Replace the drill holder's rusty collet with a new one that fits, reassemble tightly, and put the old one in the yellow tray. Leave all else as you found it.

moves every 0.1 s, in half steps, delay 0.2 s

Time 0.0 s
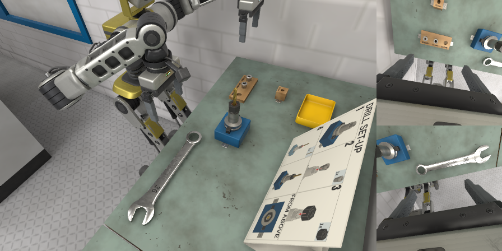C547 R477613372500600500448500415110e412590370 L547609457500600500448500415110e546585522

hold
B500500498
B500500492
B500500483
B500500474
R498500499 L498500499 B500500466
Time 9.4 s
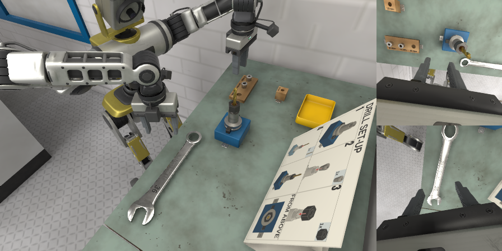C547 R473630365500600500596500472070e402562356 L533618415500600500441500420040e550582483

R508520506500530500500
R506534508500512500500
R506562508
R508582506
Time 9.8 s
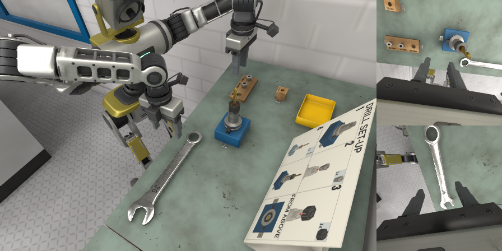C547 R475635366499600500585500447070e406560358 L533618415500600500441500420040e550582483

R504572501
R503548497e510528479
R500524497e500522482
hold
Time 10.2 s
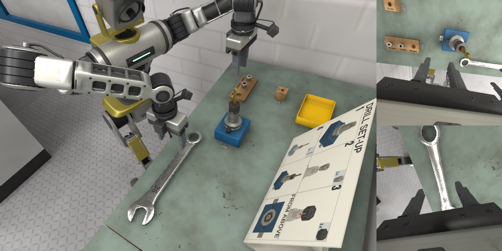C547 R476649367499600500585500447070e411565354 L534618415500600500441500420040e550582483

hold
hold
R498510496501500498503
R495524491501500498496
R489550483e495538472
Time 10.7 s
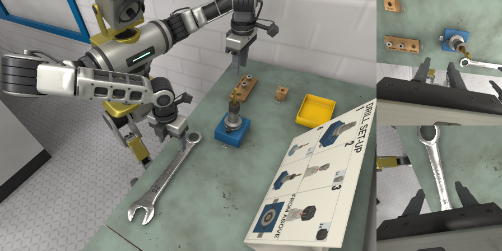C547 R476650367500600500585500447070e411567353 L533618415500600500441500420040e550582483

R484570476500500500491e495560462
R481578473501500498500e488564461
R481574473501500498496e484564466
R484560476e485560472
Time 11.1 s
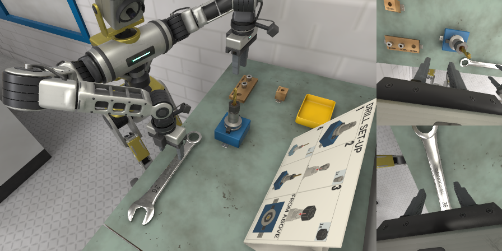C547 R473660363500600501585500447064e410574348 L533618415500600500441500420040e550582483

R488546480e487550478
R493532484e490532487
R493524486
R496514492
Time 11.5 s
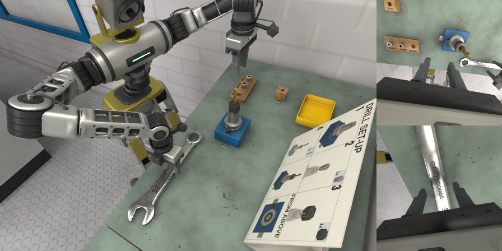C547 R470674358501600501585500447060e406588341 L533617415500600500441500420040e550582483

R497508497
hold
hold
R500500500500500500460
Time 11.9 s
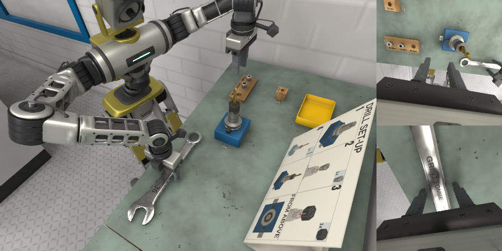C547 R469677356501600501585500447060e406589341 L533618415500600500441500420040e550582483

R500500500500500500460
R500500500500500500460
R501500498500500500490
R501500498500500500490
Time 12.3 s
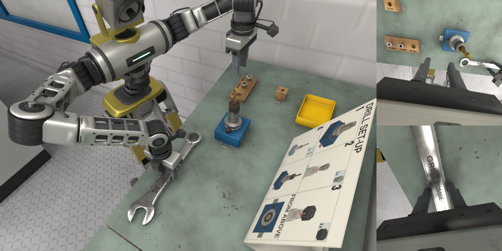C547 R469677356501600501585500447037e406589341 L533618415500600500441500420040e550582483

R501500498500500500490
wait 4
R501488498
R501472498
R504450498498500499500
R504436498497498500500
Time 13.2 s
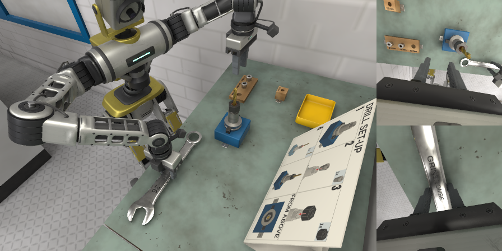C547 R469675356501600501585500447037e405588341 L534618415500600500441500420040e550582483

R506446500497494500500
R506466500499486502500
R507474498500470500500
R511468496500456500500
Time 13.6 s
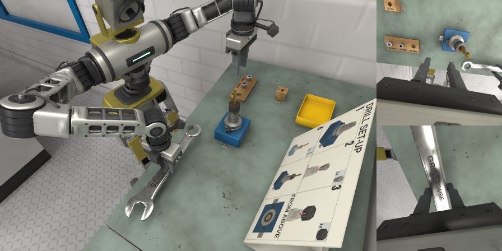C547 R470665356500600500588500452037e404584342 L533618415500600500441500420040e550582483

R516466493498448499500
R521468494498444499500
R519468495500444500500
R514468499499444502500e509492505
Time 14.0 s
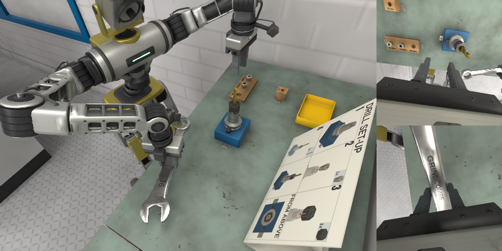C547 R473659355501600500599499488037e404584342 L533618415500600500441500420040e550582483

R510470503497444500500e506490505
R508470506498442499500e503494503
R507470511500444500500e503494503
R507470514500444500500e503494503
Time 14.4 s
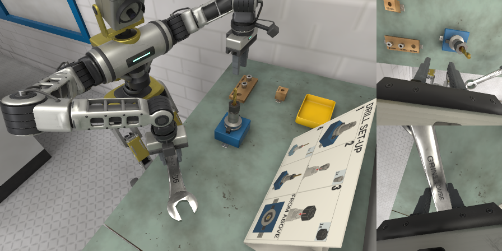C547 R475654355500600500595500531037e406583343 L534617415500600500441500420040e550582483

R507470516498444499500e505494504
R505470519498444499500e503494503
R499472526500444500500e503494503
R498474530500444500500e503494503
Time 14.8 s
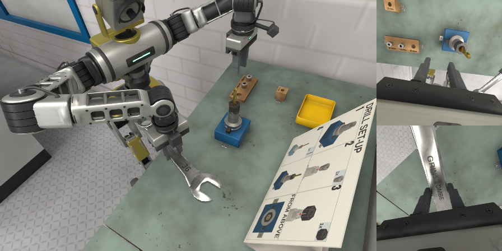C547 R477649358500600500577500563037e407583343 L534618415500600500441500420040e550582483

R499476533500444500500e505494504
R500480534500444500500e506496502
R498484537500444500500e507494504
R495488540500444500500
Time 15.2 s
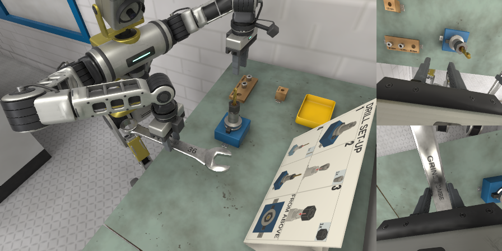C547 R477644364500600500544500590037e408582344 L533618415500600500441500420040e550582483

R494492542500444500500
R492494543501446498500
R495496537501452498500
R501496530500462500500
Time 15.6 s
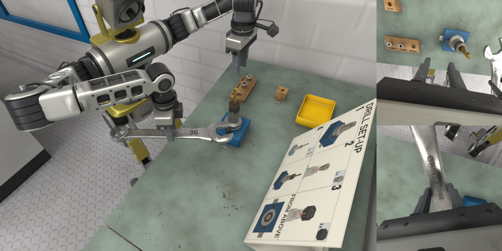C547 R475643374500600500497500600037e410582344 L534618415500600500441500420040e550582483

R509494523500478500500
R516494521500492500500
R522496521
R524496518
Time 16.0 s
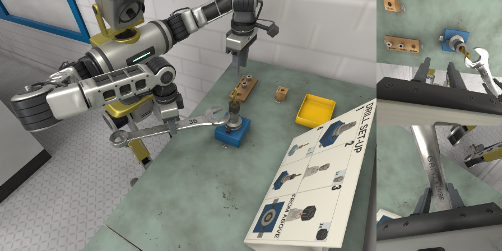C547 R477643379500600500478500598037e414582345 L533618415500600500441500420040e550582483

R518496510
hold
hold
hold
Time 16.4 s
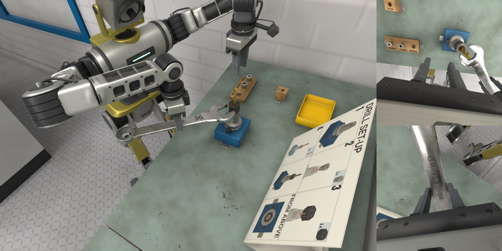C547 R480643382499600500478500598037e418582346 L534618415500600500441500420040e550582483

hold
R503496505
R506498508501498498500
R509498508
R509496505
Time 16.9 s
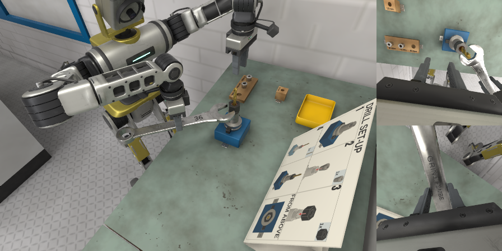C547 R481643382500600500478500598037e419582346 L533618415500600500441500420040e550582483

R508496506
R506496508
R509496508
R510496506
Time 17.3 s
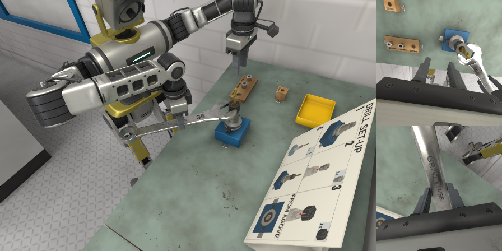C547 R483643383500600501478499597037e421582347 L534618415500600500441500420040e550582483

R509496505
R508496506
R508494506498500499500
R509494505
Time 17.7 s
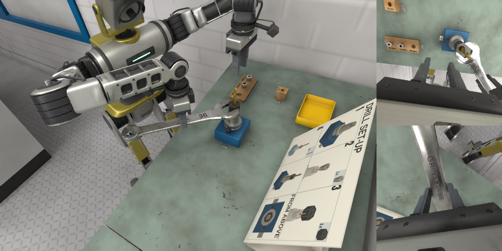C547 R484643384500600501478499597037e422582348 L534618415500600500441500420040e550582483

R509496505500500500500
R509496505
R509496505
R510494506
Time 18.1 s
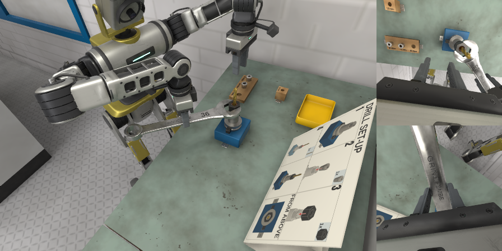C547 R486643386500600500478500598037e425582349 L533618415500600500441500420040e550582483

R510496506
R509496505
R506496502
hold
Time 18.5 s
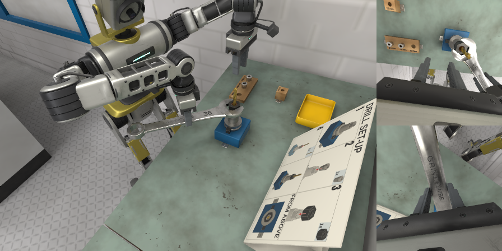C547 R488643387500600500478500598037e427582350 L534618415500600500441500420040e550582483

hold
R502496491500494500500
R505496481500488500500
R509496471500478500500
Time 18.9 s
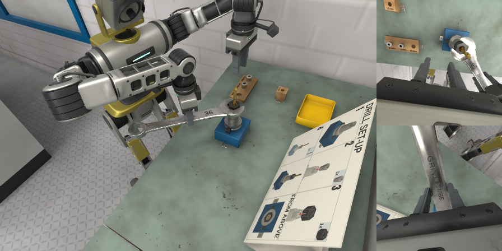C547 R489643387500600500477500597037e428582350 L533618415500600500441500420040e550582483

R516498459498470499500
R523498454498466499500
R526496454498466499500
R529496456498466499500
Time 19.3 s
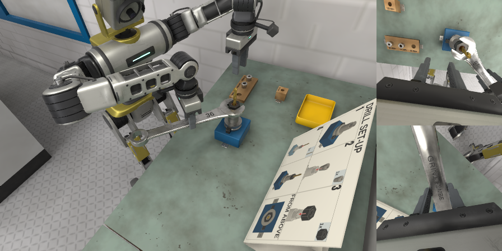C547 R491643382500600501465499594037e427584349 L533618416500600500441500420040e550582483

R531496460498466499500
R532494465498468499500
R534494466498468499500
R537496468500468497500
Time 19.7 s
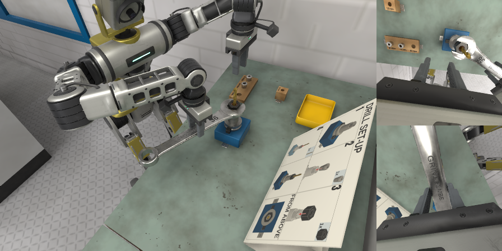C547 R497643372499600500440499580037e430588348 L533618415500600500441500420040e550582483

R537496471501470498500
R537496474500470500500
R539496475498470499500
R542496478500470497500
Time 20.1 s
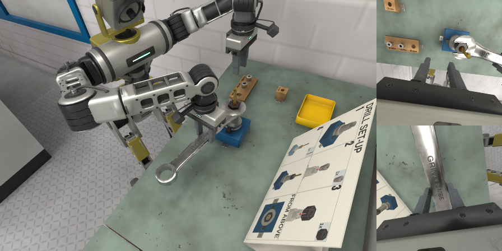C547 R504643366499600501422499563037e435590350 L533618415500600500441500420040e550582483

R539496481500472497500
R533496483498476499500
R523496488500484500500
R511498493500494500500
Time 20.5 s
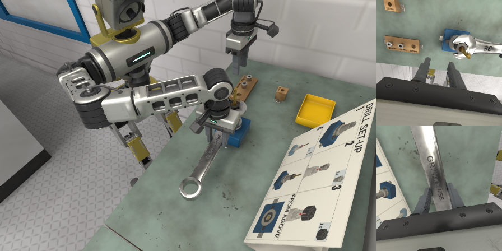C547 R512643361500600500411500545037e440592353 L534618415500600500441500420040e550582483

R504496498
R500496500498502499500
hold
hold
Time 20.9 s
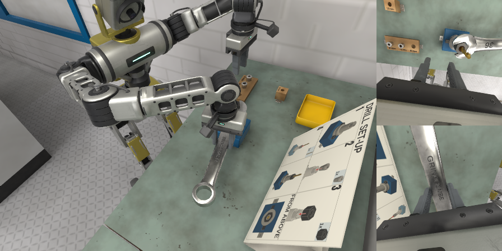C547 R515644359499600500407500538037e443593355 L533618415500600500441500420040e550582483

R500494487
R499494473
R496494455
R489496441 L500500497500500500504
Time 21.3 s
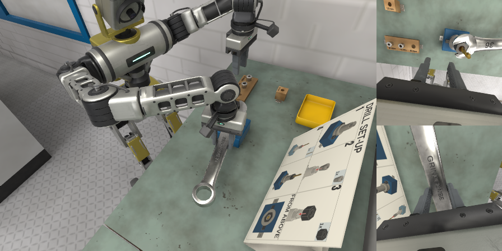C547 R515643358500600500407500537037e443593355 L533618415500600500441500420040e550582483

R475494427 L496500483500498500500
R459494421 L488500464500494500500
R436494433 L479500435500490500500
R419496456 L473504417500488500497
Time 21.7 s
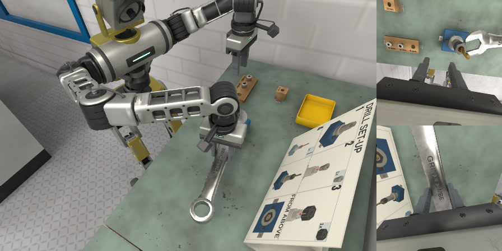C547 R511643344500600500408500538037e438594351 L533618413500600500442500419044e550581479

R430494475e430490468 L476522433500490500507
R453494484e454490483 L485540459
R480494496 L497556485497498500500
L500560494
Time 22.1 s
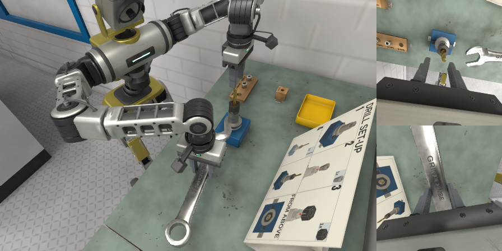C547 R497644336500600499408501538037e426594345 L528619399500600501447501415041e547580467

L500548500
L500534503e505508504
L500520503500500500503
L500510503
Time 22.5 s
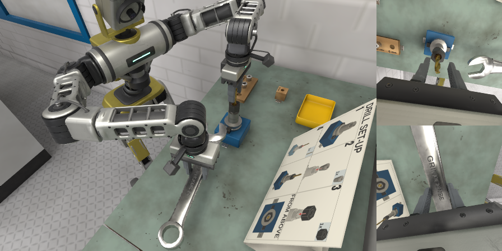C547 R495643335500600500408500538037e423593344 L528632397500600500448500415041e549585466

hold
L500500503500500500496
R499494502500498500500 L499498502500500500460
L500498500500500500460
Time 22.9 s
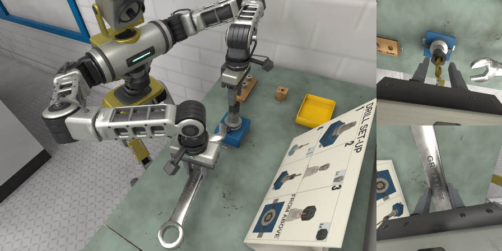C547 R495643335500600500408500538037e423593344 L528634397500600500448500415044e549585466

L500500500500500500489
R500496500
hold
R500496500
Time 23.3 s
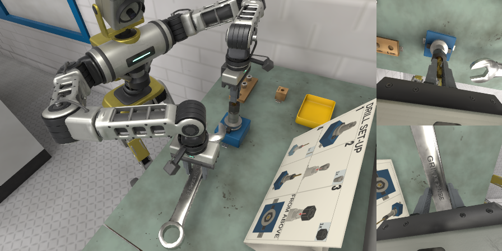C547 R495643335500600499407500538037e423593344 L528634398500600500448500415011e549585466

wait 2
L499484502
L500466503
L500446503
L500432503
L500428506
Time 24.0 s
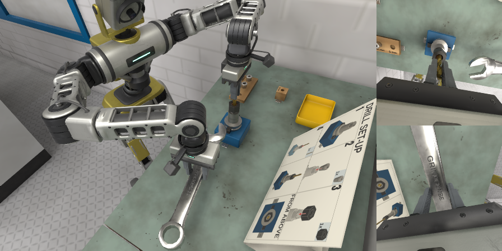C547 R495643335500600499407500538037e424593344 L528628398499600500448500415011e548583466

L505432509
L522458524
L540486539e511502543
L563514553e518514562
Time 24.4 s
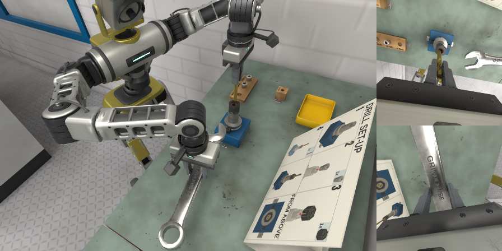C547 R495643335500600499407500538037e424593344 L530615400500600500448500415011e546579468

L575528560
L578534563
L578532563
L578534560
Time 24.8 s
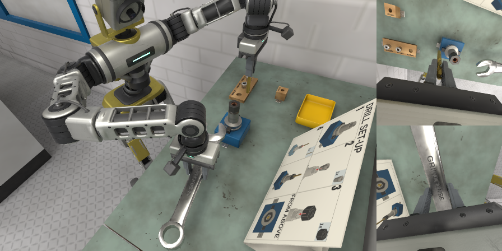C547 R495643335500600499407500538037e423593344 L543619410499600500448500415011e550582478

L578536560
L578538563e502528559
L577538567e500528560
L575538566e498528553
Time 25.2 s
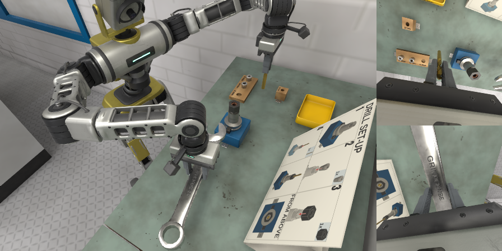C547 R495643335500600499407500538037e423593344 L560626423499600500448500415011e553590491

L575538563e497526544
L578538560e496522536
L576538556
L556538542
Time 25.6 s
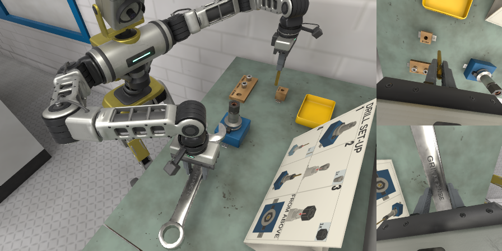C547 R495643335500600499407500538037e423593344 L578636438499600500448500415011e552597504

L533540525
L514538512
L502532504
L499516502498500499500
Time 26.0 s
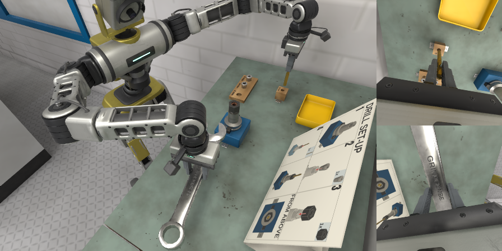C547 R495643335500600499407500538037e423593344 L587644444499600500448500415011e552600506

hold
hold
L498498499
hold
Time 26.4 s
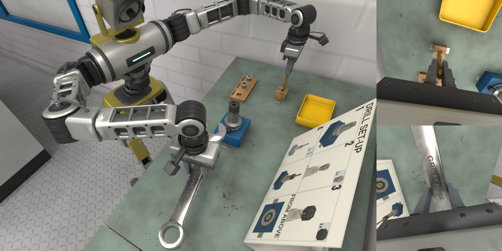C547 R495643335500600499407500538037e423593344 L587647445500600500448500415011e552601507

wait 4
L494498500
L490498502
L492498504
L496498502
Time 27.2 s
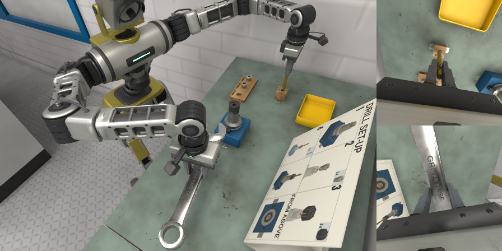C547 R495643335500600499407500538037e424593344 L586647445500600500448500415011e552601508

hold
hold
L500502500
L500506500
L500510503
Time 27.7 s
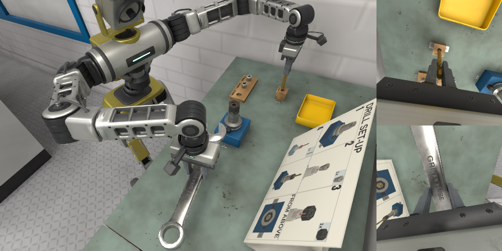C547 R495643335500600499407500538037e424593344 L585647445500600500448500415011e552601508

L500510503
L499510502
L499510502
L500510500
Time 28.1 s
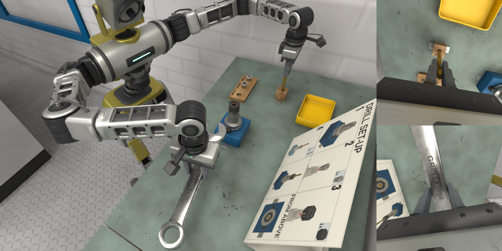C547 R495643335500600499407500538037e424593344 L586649445500600500448500415011e552602508

L499510502
L499510502
L499510502
L499510502
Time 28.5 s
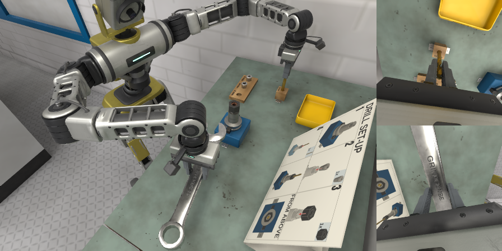C547 R495643335500600499407500538037e423593344 L586651445500600500448500415011e552603509

L499510502
L499510502
L499510502
L499510502
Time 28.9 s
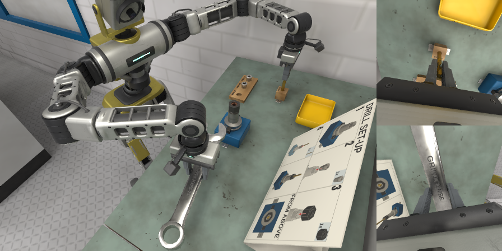C547 R495643335500600499407500538037e423593344 L586653445500600499448500415011e552603509

L499510502
L499510502500500500500
L499510502
L500506500
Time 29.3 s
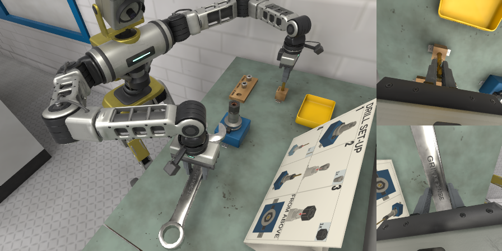C547 R495643335500600499407500538037e423593344 L586656445500600499448500415011e552604509

L500504500
L500502500500500500525
hold
L499498502
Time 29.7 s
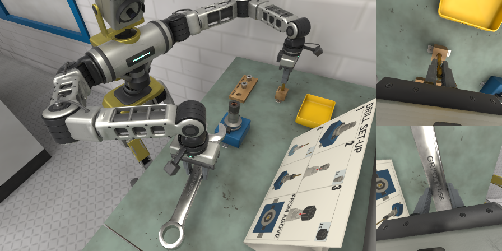C547 R495643335500600499407500538037e423593344 L586657445500600499448500415013e552604509

hold
hold
hold
hold
